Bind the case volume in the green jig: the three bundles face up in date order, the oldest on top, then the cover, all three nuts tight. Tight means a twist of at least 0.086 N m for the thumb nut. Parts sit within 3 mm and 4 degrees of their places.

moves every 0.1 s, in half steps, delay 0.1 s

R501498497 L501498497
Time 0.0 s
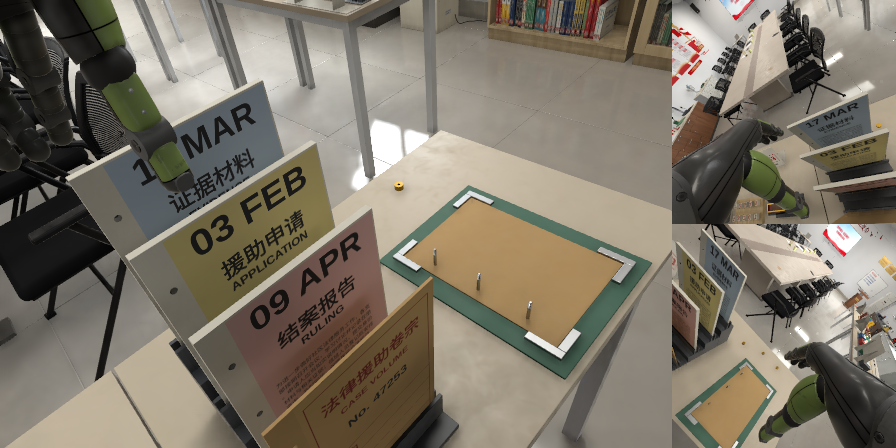C541 R549535362500600500416500554096t515488623i521606624m504606625r487607622l472604602e634527350 L461529304500600500584500446096t515512623i521394624m504394625r487393622l472396602e473531235

R500498496
R498502494498500501500t500501500i500499500m500499500r500499500l500499500
R495506493495500504500t500504501i500498501
R492512492492502508500t500509502i500495501m500497500r500497500l500499501 L500498496
R487516490490502508500t500501500i500499500r500498500
R484518487489502511500t500500501i500499500m500499500r500499500l500501500
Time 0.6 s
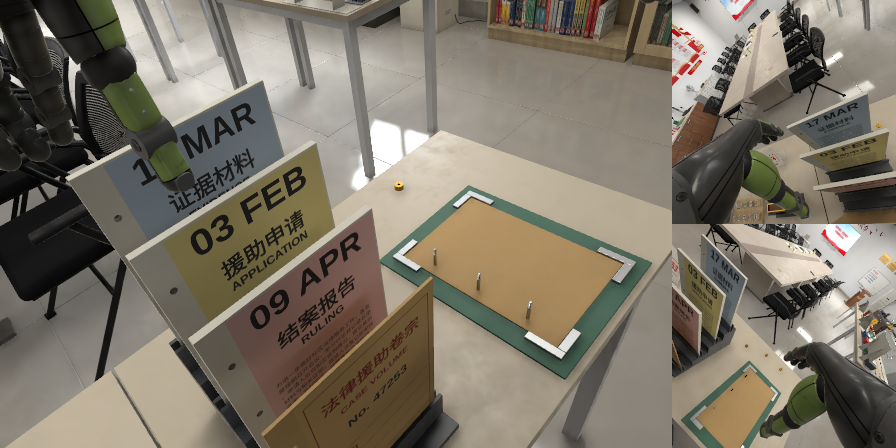C541 R547538361496600495416499555093t515494625i521601625m504604625r488604622l472603603e635530352 L461529304500600500584500446096t515512623i521394624m504394625r487393622l472396602e473531235

R481522486486502512500i500499500m500497500r500498500l500498501
R479526485483504516500t500502500m500499500r500499500l500501500
R476532484481504517500t500505501i500496501r500496500l500496502
R475534482479504517500t500517503i500490502m500496500r500494500l500494503
R475538480477504518500t500503500i500496500m500495500r500495500l500495502
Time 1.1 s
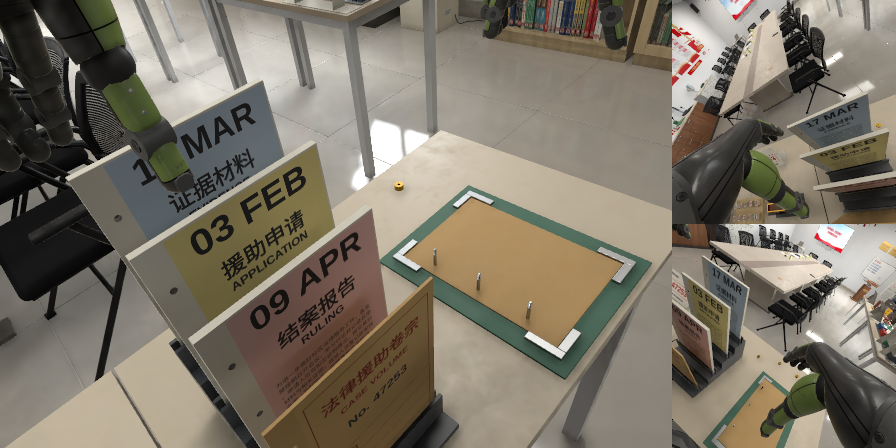C541 R540546357482596479418497558087t515498626i521597626m504602625r488600622l472598606e635539356 L461529304500600500584500446096t515512623i521394624m504394625r487393622l472396602e473531235

R473540481476504521500i500497499m500495500r500495500l500498501
R468544481475504523500t500494498i500500499m500495500r500496500l500499500
R467548479475504523500t500500499i500497500m500495500r500495500l500499501
R467552477474504521500t500504500i500495500m500495500r500495500l500497501
R465550478472504522500t500505500m500495500r500495500l500498501
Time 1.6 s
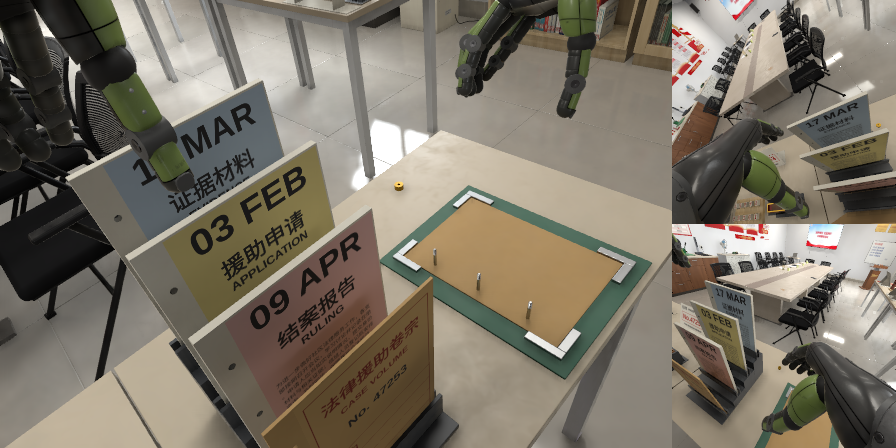C541 R531559351462583459421495562077t515500625i521592626m504593625r488592622l473592608e635559361 L461529304500600500584500446096t515512623i521394624m504394625r487393622l472396602e473531235

R465550478471504525500t500504500i500496500m500495500r500495500l500496501
R466550475471506525500t500505500i500495500m500495500r500495500l500496501
R465550473473506524500i500495500m500495500r500495500l500495501
R463550474473504524500t500505500i500495500m500495500r500495500l500496500e496582484
R463550474473504524500t500504500i500495500m500495500r500495500l500495500
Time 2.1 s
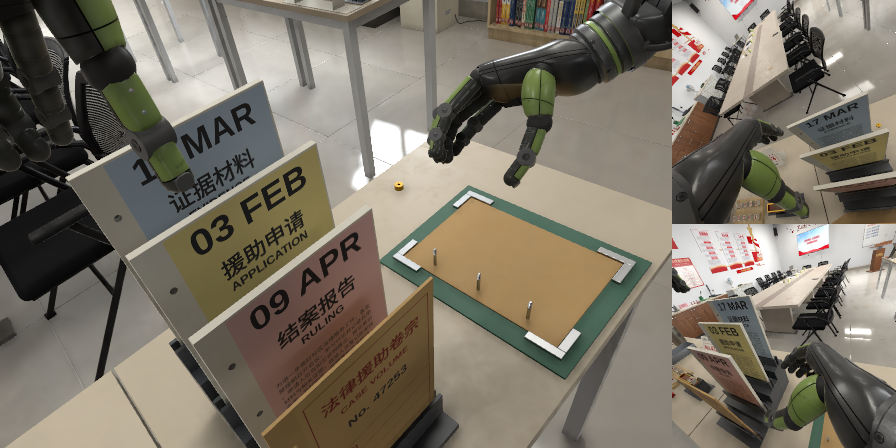C541 R521572345444559442425495566063t515506625i521584625m504585625r488585622l473586610e632583360 L461529304500600500584500446096t515512623i521394624m504394625r487393622l472396602e473531235

R464550476472506522500t500505500i500495500m500495500r500495500
R464548476474506521500t500509500i500495500m500495500r500495500l500496500
R465548478474504521500t500505500i500495500m500495500r500495500l500496500
R467546479476504521500t500504500i500495500m500495500r500495500l500496500
R472542479478504520500t500504500i500495500m500495500r500495500l500496500
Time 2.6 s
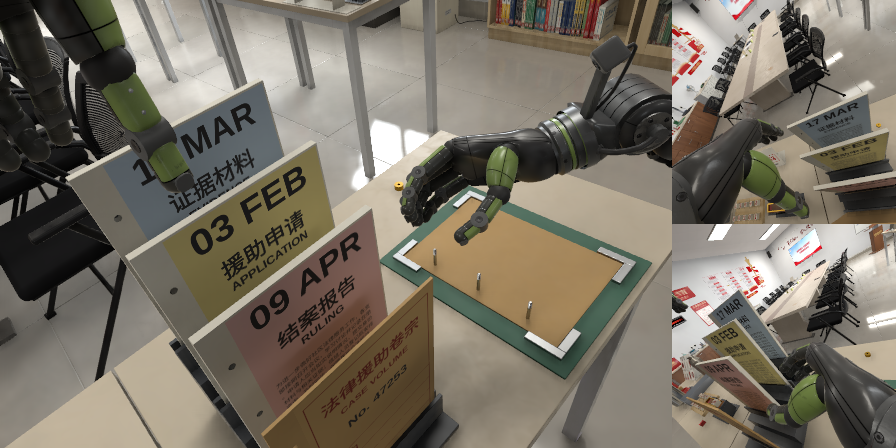C541 R510584339432531433429497570048t515514625i521577625m504578625r488577622l473579609e630603353 L461529304500600500584500446096t515512623i521394624m504394625r487393622l472396602e473531235

R474538478479504517500t500504500i500496500m500495500r500496500l500496500
R476536479481504517500t500504500i500496500m500495500r500496500l500496500
R477532481482504514500t500505500i500497500m500496500l500497500
R481530484486504512500t500505500i500497500m500497500r500497500l500497500
R483524485487502512500t500505500m500498500
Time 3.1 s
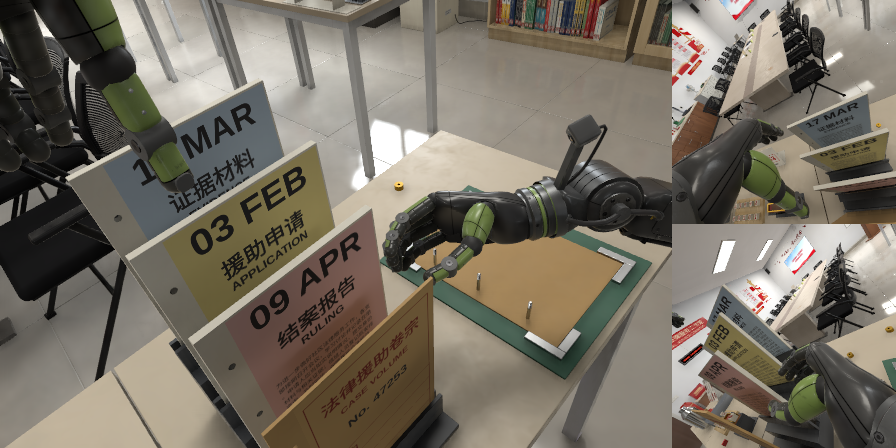C541 R504593334427509432432499573035t515521625i521571625m504571625r488571622l473574609e625619342 L461529304500600500584500446096t515512623i521394624m504394625r487393622l472396602e473531235

R487518488490502508500t500508498i500495499m500497499l500498500
R490514491493502505500t500502500i500499500m500499500
R493508494495502504500
R496502495
R498500496498500501500
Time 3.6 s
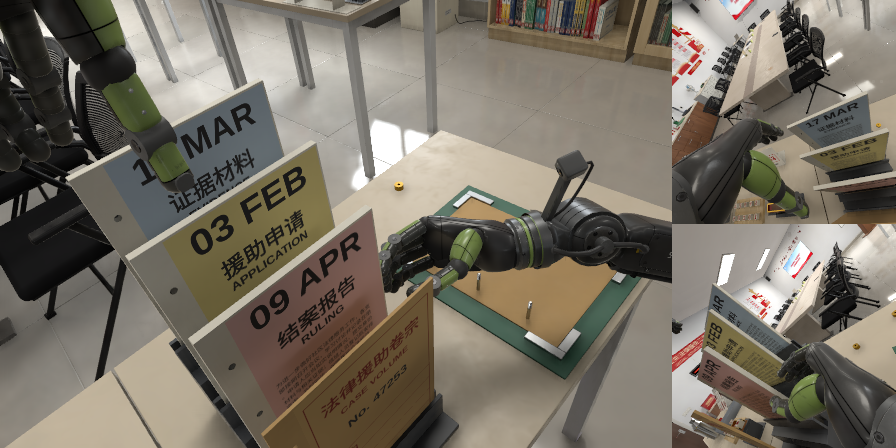C541 R501596332426501433433500574029t515524625i521569625m504569625r488570622l472572609e624624338 L461529304500600500584500446096t515512623i521394624m504394625r487393622l472396602e473531235

R501498497
hold
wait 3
R500496496
hold
R500496496
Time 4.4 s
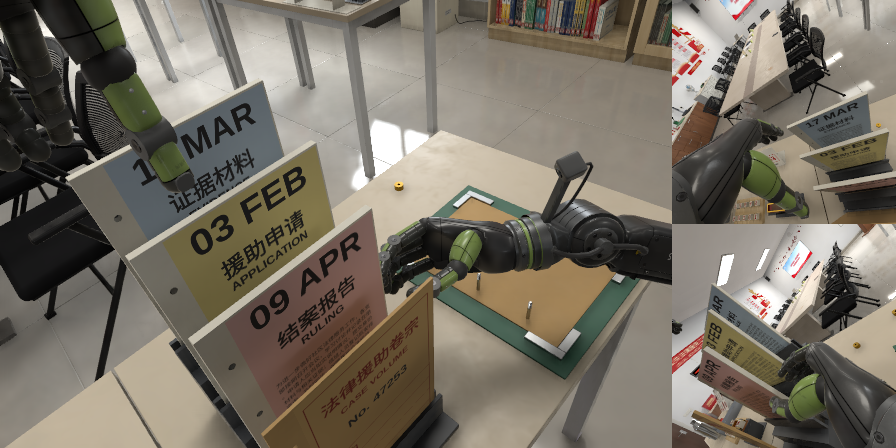C541 R501596332426500433433500574030t515524625i521569625m504569625r488570622l473572609e624624337 L461529304500600500584500446096t515512623i521394624m504394625r487393622l472396602e473531235

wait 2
R498496494
R494496490
R488498486
R482498482
R480498478
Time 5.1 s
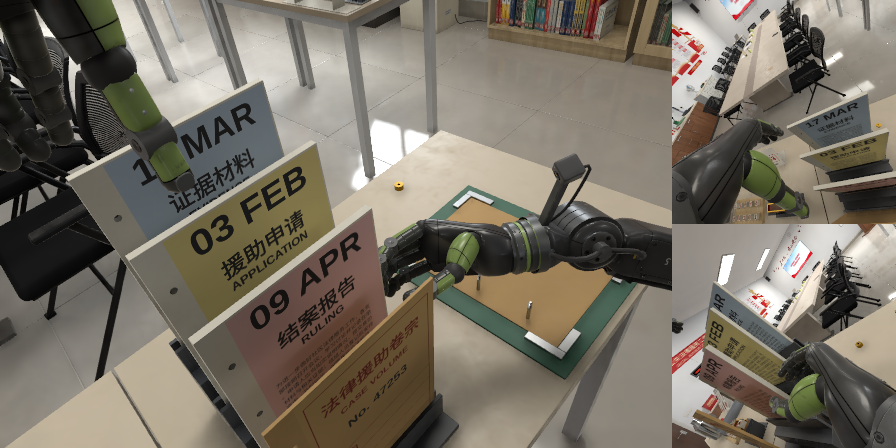C541 R499596330426500433433500574030t515524625i521569625m504569625r488570622l473572609e620627335 L461529304500600500584500446096t515512623i521394624m504394625r487393622l472396602e473531235

R479498476
R480498478
R481498480t500504500i500496500m500496500r500496500l500496500
R485496485t501510498i500495499m500498499
R491498489t500504500i500497500m500497500
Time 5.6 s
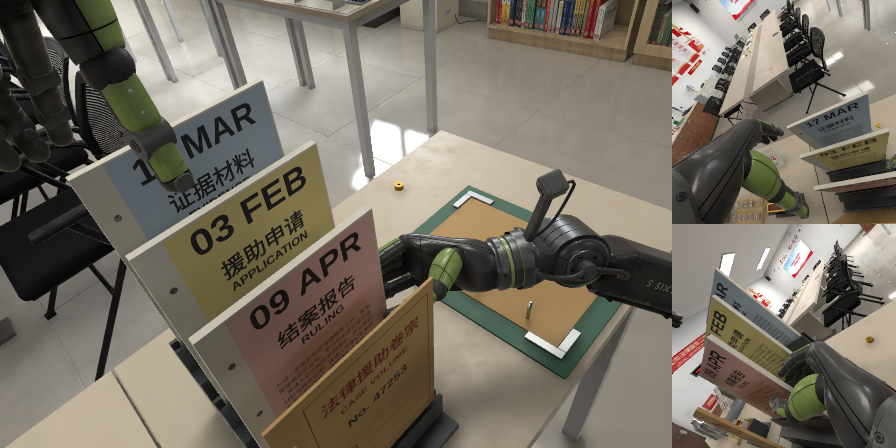C541 R493596325426500433433500574026t515526625i521567625m504568625r488568622l472570609e612632331 L461529304500600500584500446096t515512623i521394624m504394625r487393622l472396602e473531235

R495498493t501511497i500494498m500497499
Rt499497501i500500501m500499501
hold
Rt499499501i500498501m500496500r500495500l500495500
Rt500503500i500494500m500495500
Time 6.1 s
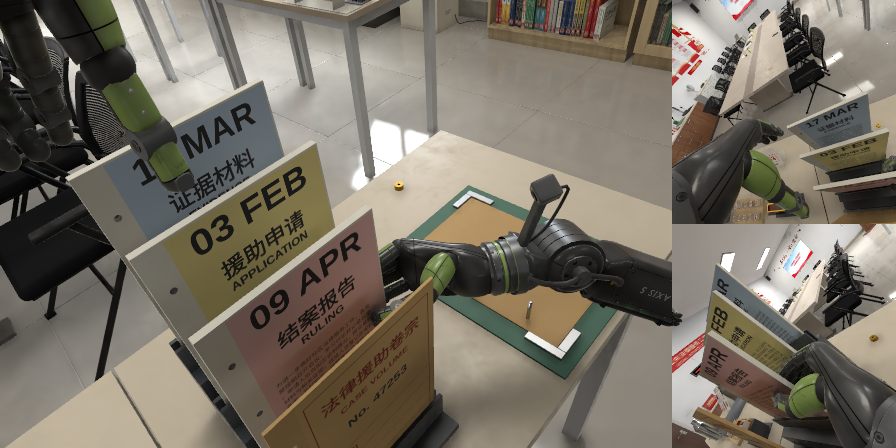C541 R492596324426500433433500574020t515529624i521565626m504566626r488566622l472568609e611633331 L461529304500600500584500446096t515512623i521394624m504394625r487393622l472396602e473531235

Rt500505500i500494500m500495500r500495500l500495500
Rt500504500i500494500m500495500r500495500l500494500
Rt500504500i500494500m500495500r500495500l500494500
Rt500504500i500494500m500495500r500495500l500494500
Rt499500500i500496500m500495500r500495500l500494500
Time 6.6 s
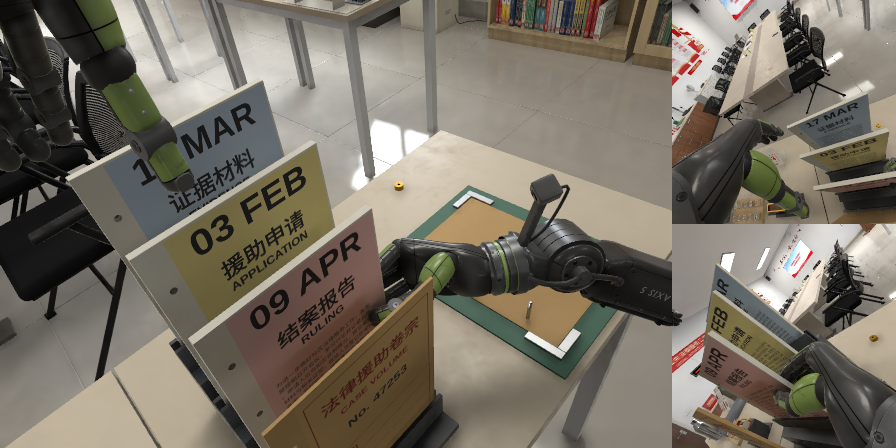C541 R492596324426500433433500574007t515535624i521556626m504558625r488558622l472559609e611633331 L461529304500600500584500446096t515512623i521394624m504394625r487393622l472396602e473531235

Rt500499500i500499499m500495500r500495500
Rt500503499i500496498m500499499r500492500l501494500
R500498496t502520493i499490496m500498498r500497499
Rt504535484i499483493m500494496r500496498l501498499
Rt506544476i498479490m500490495r501493497l501497499
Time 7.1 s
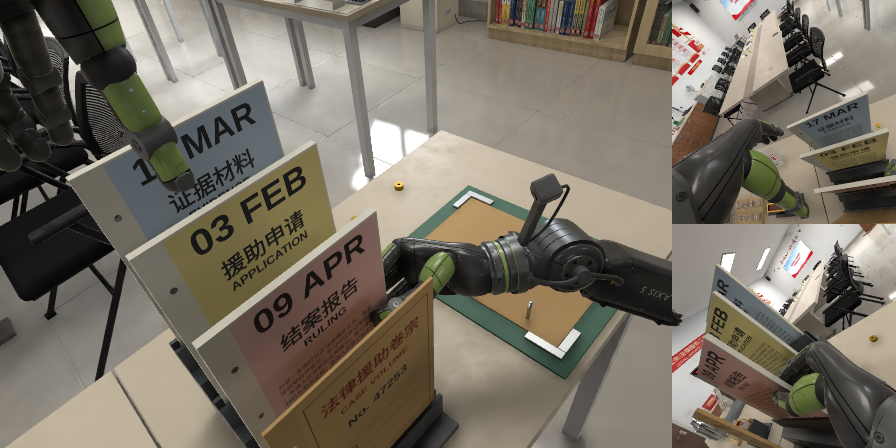C541 R492596325426500433433500574004t515533625i521552625m504554625r487553623l472552610e611633331 L461529304500600500584500446096t515512623i521394624m504394625r487393622l472396602e473531235

Rt506542477r501493497l501496498
Rl501497499
Ri496478489r502492496l502496499
Rt506540478
hold
hold
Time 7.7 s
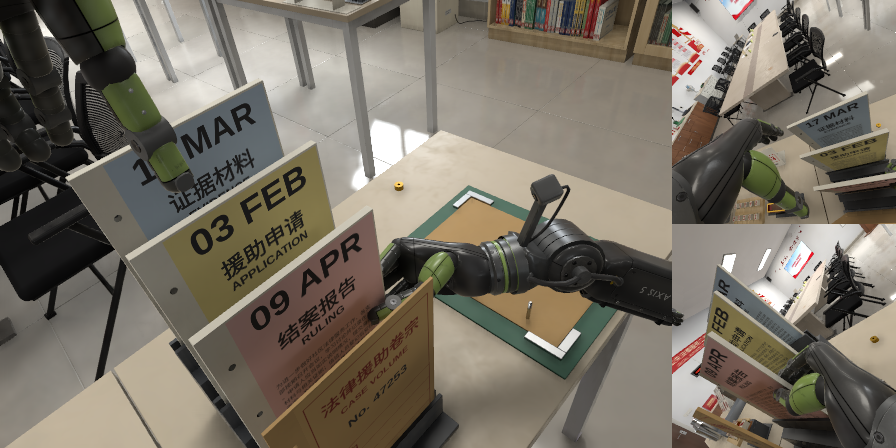C541 R492596325426500433433499574001t515536624i521553626m503553625r488553622l471553610e611633331 L461529304500600500584500446096t515512623i521394624m504394625r487393622l472396602e473531235

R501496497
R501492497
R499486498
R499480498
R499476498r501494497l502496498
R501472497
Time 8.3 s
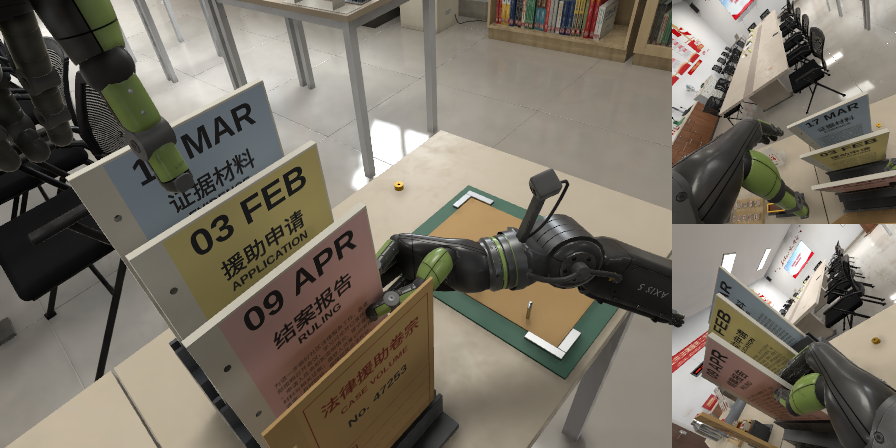C541 R492594325426501433433499574001t514536624i521553626m503553625r488553622l472552610e609632332 L461529304500600500584500446096t515512623i521394624m504394625r487393622l472396602e473531235

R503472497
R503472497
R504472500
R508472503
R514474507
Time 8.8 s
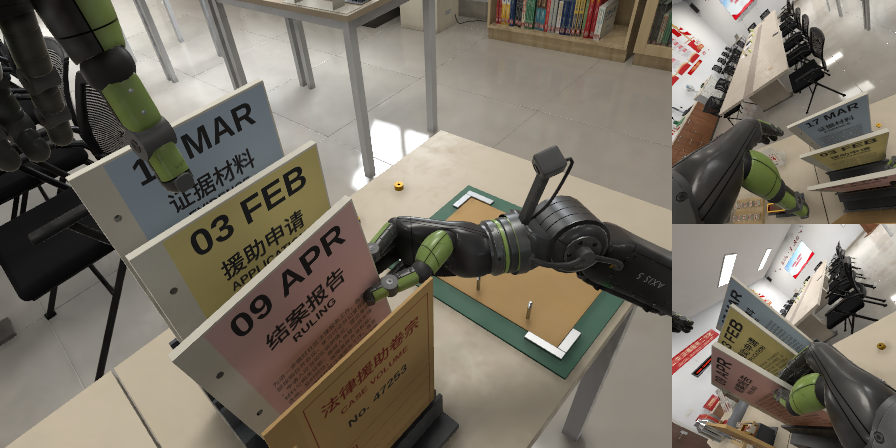C541 R492588325426501433433499574001t514536624i521553626m503553625r488553622l472552609e607632333 L461529304500600500584500446096t515512623i521394624m504394625r487393622l472396602e473531235

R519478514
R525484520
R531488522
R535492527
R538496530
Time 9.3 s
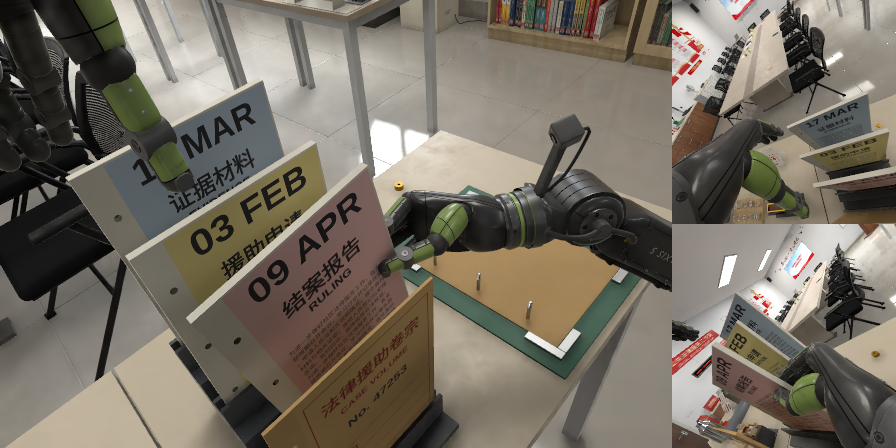C541 R498583331426501433433499574001t514536624i521552626m503553625r488553622l472552609e614626339 L461529304500600500584500446096t515512623i521394624m504394625r487393622l472396602e473531235

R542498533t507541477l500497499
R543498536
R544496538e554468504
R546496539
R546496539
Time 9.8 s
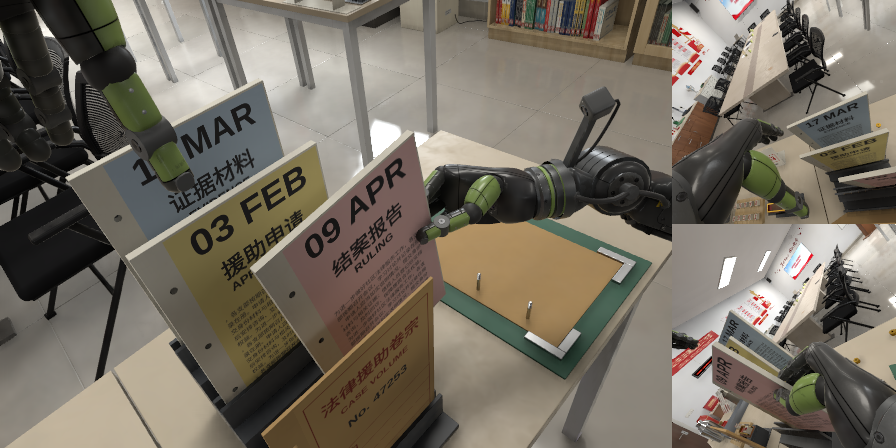C541 R509583341426501433433499574001t514536624i521553626m503553625r488553622l471551609e629618340 L461529304500600500584500446096t515512623i521394624m504394625r487393622l472396602e473531235

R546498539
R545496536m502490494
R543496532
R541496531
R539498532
